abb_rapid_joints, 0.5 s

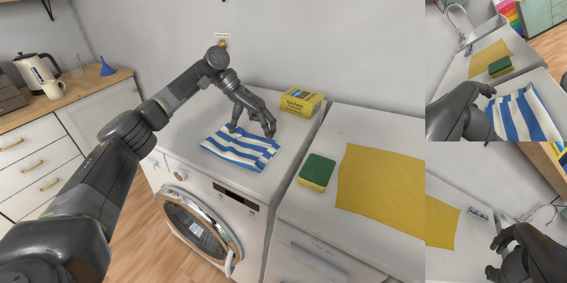R joints 129 66 -83 144 -110 105 -91, 400 -262 185, 27 -10 -96, 90 -33 29, 28, tips 15 25 124, 24 68 125, 6 68 125, -10 40 66, -21 39 59. L joints 89 43 -60 58 112 -94 -60, 582 274 58, -12 -10 -99, -18 98 -8, 96, tips 15 12 123, 24 -106 124, 6 -106 125, -10 -40 66, -21 -39 60. Torso joints 183. Head 36 32. Camera 148 53 426, 59 50 -63, 58 -81 -10
T_ROB_R: MoveAbsJ [129.3,66.0,-83.2,143.9,-109.7,104.7,-90.7], vmax, fine, tool0;
T_ROB_R: g_MoveTo 27.7;
T_ROB_R: Set_thumb [15.3,25.5,124.0];
T_ROB_R: Set_index [23.5,67.8,125.0];
T_ROB_R: Set_middle [6.3,68.4,125.2];
T_ROB_R: Set_ring [-10.1,40.1,65.8];
T_ROB_R: Set_little [-21.2,38.9,59.3];
T_ROB_L: MoveAbsJ [89.1,42.6,-59.6,57.5,111.6,-93.9,-59.9], vmax, fine, tool0;
T_ROB_L: g_MoveTo 96.0;
T_ROB_L: Set_thumb [15.0,11.8,123.1];
T_ROB_L: Set_index [23.8,-106.2,124.1];
T_ROB_L: Set_middle [6.4,-106.2,125.2];
T_ROB_L: Set_ring [-9.8,-40.1,65.9];
T_ROB_L: Set_little [-21.4,-38.9,59.5];
Set_torso [182.9];
Set_head [36.3,31.7];

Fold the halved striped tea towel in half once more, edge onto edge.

T_ROB_R: Set_thumb [15.2,25.6,124.0];
T_ROB_R: Set_middle [6.3,68.3,125.2];
T_ROB_R: Set_ring [-10.1,39.9,65.1];
T_ROB_R: Set_little [-20.9,38.9,59.3];
T_ROB_L: MoveAbsJ [89.1,42.5,-60.1,56.2,110.0,-94.9,-64.4], vmax, fine, tool0;
T_ROB_L: g_MoveTo 92.6;
T_ROB_L: Set_thumb [15.0,7.5,124.2];
T_ROB_L: Set_index [23.8,-98.2,125.1];
T_ROB_L: Set_middle [6.4,-100.9,125.2];
T_ROB_L: Set_ring [-9.8,-40.1,65.3];
T_ROB_L: Set_little [-20.8,-38.9,58.9];
Set_head [36.2,31.7];
